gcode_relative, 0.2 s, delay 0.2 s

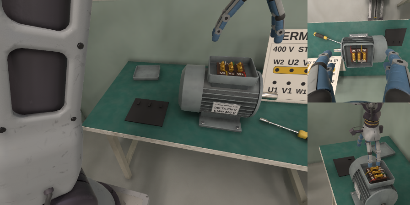R 761 -327 356, 0 0 -100, 0 100 0, 126, tips 19 -74 147, 18 74 147, -18 74 147, -18 -74 147. Base. Camera 275 -215 535, 70 23 -68, 25 -96 -7

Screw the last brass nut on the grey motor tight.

G91 G1 X-20.8 Y3.6 Z14.9
